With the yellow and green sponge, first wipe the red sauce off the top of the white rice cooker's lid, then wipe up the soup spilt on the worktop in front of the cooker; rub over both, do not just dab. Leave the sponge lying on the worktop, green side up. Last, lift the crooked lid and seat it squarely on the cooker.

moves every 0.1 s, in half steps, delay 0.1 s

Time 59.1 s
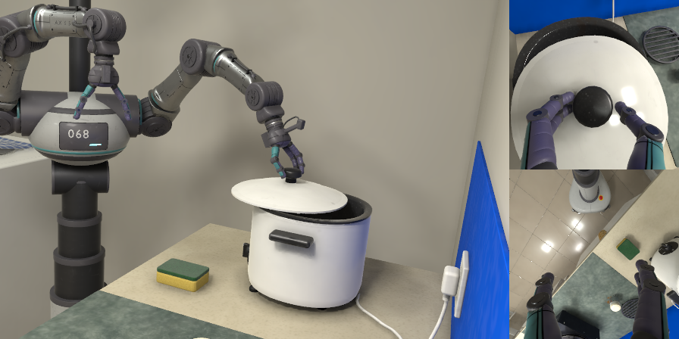C513 R427536500501600500592500539083t500450596i508549597m492549597e376499523 L522557506539586466435500424043t500528596i508474597m492474597e468505557

Lt500495500i500499500m500499500
Lt500499500i500502500m500502500
Lt500488497i500511498m500511498
Lt500477492i500520495m500521495
Lt500470486i500525492m500525492
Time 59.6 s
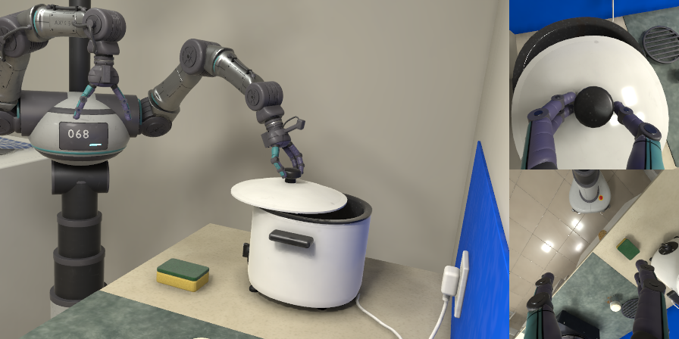C513 R427536500501600500592500539083t500450596i508549597m492549597e376499523 L522557506539586466435500424038t500525596i508476597m492475597e468505557

Li500523493
Lt500470486i500524492m500525492
hold
Li500525492m500526492
hold
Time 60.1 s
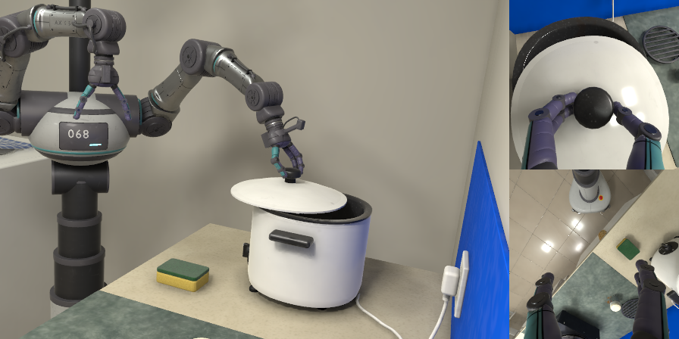C513 R427536499501600500592500539083t500450596i508549597m492549597e376499523 L522557506539586466435500424036t500523595i508477596m492476597e468505557

hold
L500492502
L500486502
L500482500
L500480500
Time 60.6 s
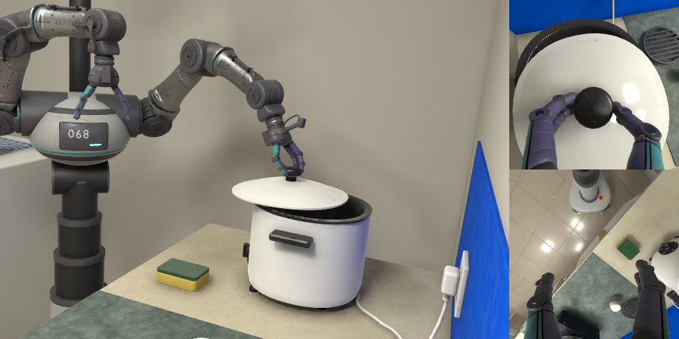C513 R427536500500600500592500539083t500450596i508549597m492549597e376499523 L522556506539586466435500424036t500523595i508477597m492476597e468505558

L502476500
L504476499
L508480498
L510482498
L511482495
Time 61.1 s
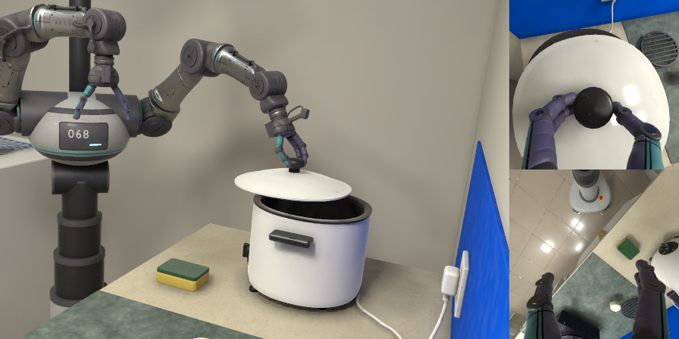C513 R427536499500600500592500539083t500450596i508549597m492549597e376499523 L524551505539586466435500424036t500523595i508477597m492476597e468505558

L513484495
L515488494
L517494494
L517498494
L517500496
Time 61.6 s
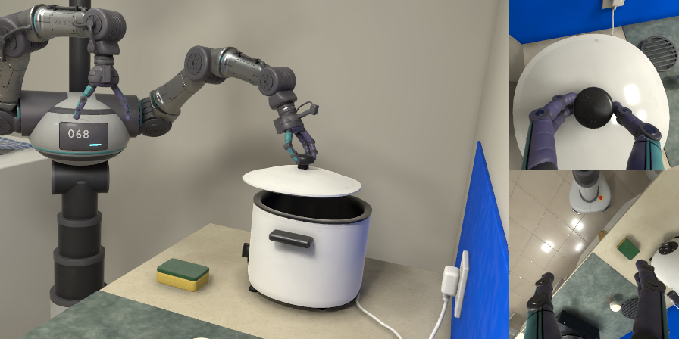C513 R427536499500600500592500539083t500450596i508549597m492549597e376499523 L528549503539586466435500424036t500523595i508477597m492476597e471509556

L515502494
L515504494
L513506495
L511508495
L508508498
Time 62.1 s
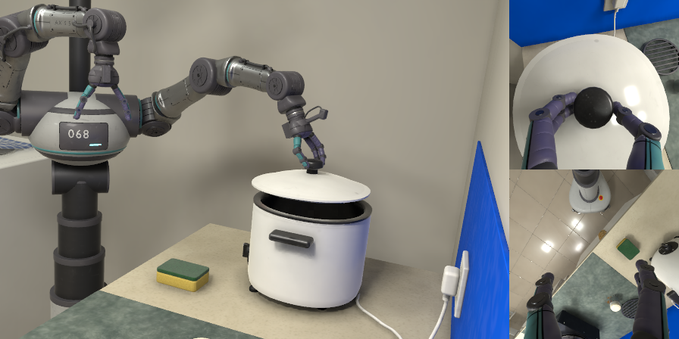C513 R427536499500600500592500539083t500450596i508549597m492549597e376499523 L533551502539586466435500424036t500523595i508477597m492476597e475515553

L506508499
L504508499
L502510500
L500506500
L498504500
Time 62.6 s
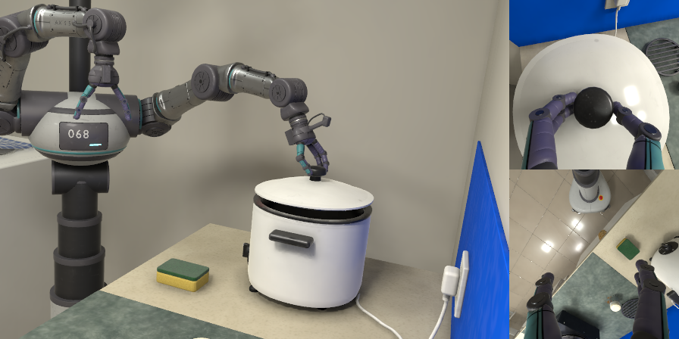C513 R427536499500600500592500539083t500450596i508549597m492549597e376499523 L534554501539586466435500424036t500523595i508477597m492476597e476518552

L498502500
hold
hold
hold
hold
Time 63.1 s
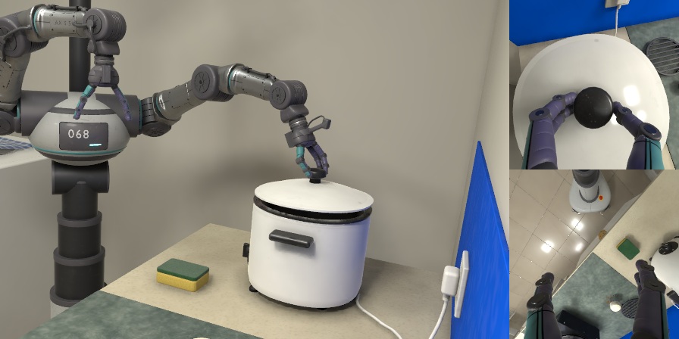C513 R427536499500600500592500539083t500450596i508549597m492549597e376499523 L534555501539586466435500424036t500523595i508477597m492476597e476519552

hold
hold
L499498502
L499500502502502500500
L498500500
